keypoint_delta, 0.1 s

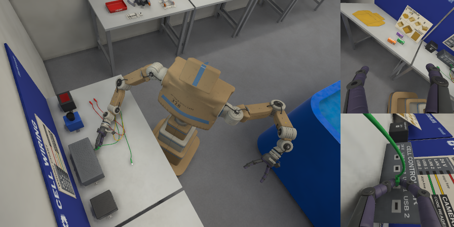R -301 1423 476, -19 6 -98, -11 -99 -4, 2, tips 0 -10 144, 0 9 146. L 658 1162 273, -60 56 -57, -80 -42 43, 126, tips 0 75 146, 0 -74 147. Base. Camera 2276, 12 87 47, 99 -14 0

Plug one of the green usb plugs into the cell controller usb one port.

R499500499499496501500505501t500527484i500461472 L500500500 B500500500
